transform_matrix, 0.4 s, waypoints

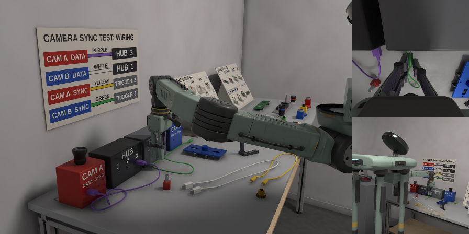R 787 -21 918, 3 0 -100, -2 -100 0, 11. Base. Camera 251 922 1330, 43 -87 -25, -89 -45 0
matrix: 0.999 -0.019 0.033 0.787 -0.019 -1.000 -0.001 -0.021 0.033 0.000 -0.999 0.918; gripper: 0.011
base: 0.000 0.000 0.000

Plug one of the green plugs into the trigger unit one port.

matrix: 0.999 -0.019 0.033 0.792 -0.019 -1.000 -0.001 -0.023 0.033 0.000 -0.999 0.918; gripper: 0.000
